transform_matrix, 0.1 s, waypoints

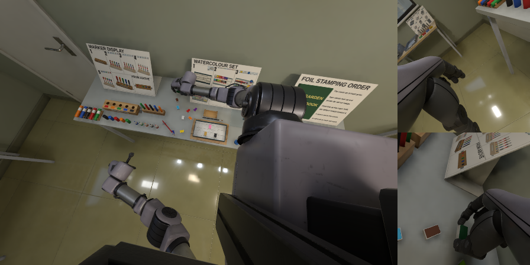R 432 -603 53, 1 -4 -100, 94 -33 2, 13, tips 14 27 124, 22 67 125, 5 44 67, -12 41 59, -27 38 54. L 623 -24 60, 0 0 -100, -100 0 0, 96, tips 15 12 123, 26 -105 124, 5 -106 125, -16 -106 122, -40 -102 103. Base. Camera 170 -51 888, 6 -31 -95, -98 -19 0
right matrix: 0.332 0.943 0.008 0.432 0.942 -0.332 -0.045 -0.603 -0.040 0.022 -0.999 0.053; gripper: 0.013; thumb: 0.014 0.027 0.124; index: 0.022 0.067 0.125; middle: 0.005 0.044 0.067; ring: -0.012 0.041 0.059; little: -0.027 0.038 0.054
left matrix: 0.000 -1.000 -0.001 0.623 -1.000 0.000 -0.001 -0.024 0.001 0.001 -1.000 0.060; gripper: 0.096; thumb: 0.015 0.012 0.123; index: 0.026 -0.105 0.124; middle: 0.005 -0.106 0.125; ring: -0.016 -0.106 0.122; little: -0.040 -0.102 0.103
base: 0.000 0.000 0.000

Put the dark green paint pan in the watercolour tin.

right matrix: 0.176 0.984 0.023 0.416 0.983 -0.174 -0.058 -0.573 -0.053 0.033 -0.998 0.056; gripper: 0.000; thumb: 0.016 0.039 0.121; index: 0.021 0.055 0.122; middle: 0.005 0.044 0.065; ring: -0.011 0.041 0.059; little: -0.027 0.038 0.053
left matrix: 0.000 -1.000 0.000 0.623 -1.000 0.000 0.000 -0.024 0.000 0.000 -1.000 0.060
